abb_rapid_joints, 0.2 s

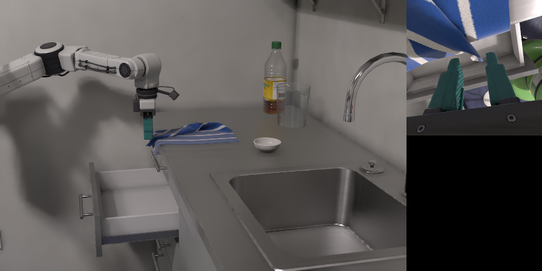R joints 50 106 93 90 74 87 -43, 348 -591 934, 0 0 -100, -99 11 0, 30. Torso joints 263. Camera -1386 -374 1452, 93 -22 -29, -22 -97 0
MoveAbsJ [50.1,105.6,92.6,89.5,74.3,87.4,-42.6], vmax, fine, tool0;
g_MoveTo 30.0;
Set_torso [263.2];

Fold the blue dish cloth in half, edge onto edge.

MoveAbsJ [50.7,107.0,91.5,88.2,72.9,88.9,-42.2], vmax, fine, tool0;
g_MoveTo 36.0;
